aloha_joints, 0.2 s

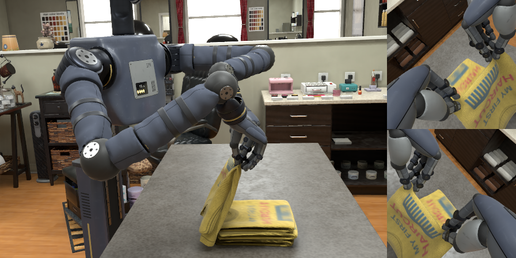R joints 48 33 -33 99 72 -94 -3, 515 -141 223, -26 2 -96, 61 78 -14, 0, tips 16 39 124, 23 50 126, 6 50 126, -13 47 121, -28 49 109. L joints 89 22 -95 116 56 -79 105, 460 -33 221, -14 -23 -96, -99 -3 15, 0, tips 16 -40 125, 22 -54 127, 4 -53 127, -12 -47 122, -28 -49 109. Torso joints 753. Base. Camera 930 -1049 543, -50 83 -23, 86 51 -4
[1.549, 0.391, -1.652, 2.025, 0.985, -1.380, 1.833, 0.00, 0.016, -0.040, 0.125, 0.022, -0.054, 0.127, 0.004, -0.053, 0.127, -0.012, -0.047, 0.122, -0.028, -0.049, 0.109, 0.832, 0.573, -0.575, 1.735, 1.254, -1.637, -0.055, 0.00, 0.016, 0.039, 0.124, 0.023, 0.050, 0.126, 0.006, 0.050, 0.126, -0.013, 0.047, 0.121, -0.028, 0.049, 0.109, 0.753, 0.000, 0.000, 0.000]

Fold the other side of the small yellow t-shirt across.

[1.540, 0.414, -1.669, 1.975, 0.990, -1.325, 1.780, 0.00, 0.017, -0.057, 0.118, 0.020, -0.043, 0.123, 0.005, -0.046, 0.123, -0.012, -0.047, 0.122, -0.028, -0.049, 0.109, 0.859, 0.529, -0.609, 1.646, 1.226, -1.625, -0.086, 0.00, 0.019, 0.069, 0.109, 0.018, 0.031, 0.117, 0.005, 0.041, 0.121, -0.013, 0.047, 0.122, -0.028, 0.049, 0.109, 0.755, 0.000, 0.000, 0.000]
